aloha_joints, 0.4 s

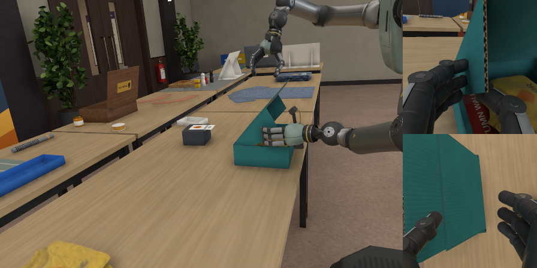R joints 94 46 -78 111 -72 10 157, 539 -83 331, 17 48 -86, 98 -2 18, 72, tips 0 -46 145, 23 44 147, 0 44 147, -23 45 147. L joints 10 48 -75 118 54 -15 116, 501 122 132, 95 -30 -12, -30 -95 1, 0, tips 0 6 145, 23 -10 147, 0 -10 146, -23 -15 143. Torso joints 774. Base. Camera 297 1179 480, 38 -88 -30, -92 -37 -9
[0.172, 0.831, -1.316, 2.052, 0.936, -0.262, 2.026, 0.00, 0.000, 0.006, 0.145, 0.023, -0.010, 0.147, 0.000, -0.010, 0.146, -0.023, -0.015, 0.143, 1.641, 0.801, -1.368, 1.936, -1.253, 0.169, 2.749, 0.57, 0.000, -0.046, 0.145, 0.023, 0.044, 0.147, 0.000, 0.044, 0.147, -0.023, 0.045, 0.147, 0.774, 0.000, 0.000, 0.000]

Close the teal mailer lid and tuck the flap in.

[0.177, 0.836, -1.318, 2.055, 0.921, -0.278, 2.024, 0.00, 0.000, -0.022, 0.126, 0.023, 0.006, 0.141, 0.000, 0.011, 0.137, -0.023, -0.015, 0.143, 1.653, 0.638, -1.392, 1.918, -1.261, 0.070, 2.865, 0.57, 0.000, -0.046, 0.145, 0.023, 0.044, 0.147, 0.000, 0.044, 0.147, -0.023, 0.045, 0.147, 0.774, 0.000, 0.000, 0.000]
